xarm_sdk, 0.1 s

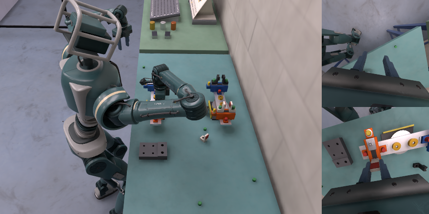R 303 -133 153, -1 0 -100, 52 86 0, 23. L 337 335 230, 1 -1 -100, 96 27 0, 47. Base. Camera -212 -964 1110, 38 60 -70, 85 -52 2
right.set_servo_cartesian([303.4, -132.7, 153.2, -179.9, -0.7, 149.0])
right.set_gripper_position(181)
left.set_servo_cartesian([337.4, 334.6, 230.2, 179.8, 0.5, 105.8])
left.set_gripper_position(362)
base.move(0.0, 0.0, 0.0)

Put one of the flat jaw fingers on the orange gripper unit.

right.set_servo_cartesian([303.4, -132.7, 148.4, -179.9, -0.6, 148.9])
right.set_gripper_position(3)
left.set_servo_cartesian([337.4, 334.6, 230.1, 179.8, 0.5, 105.8])
base.move(0.1, 0.1, 0.0)
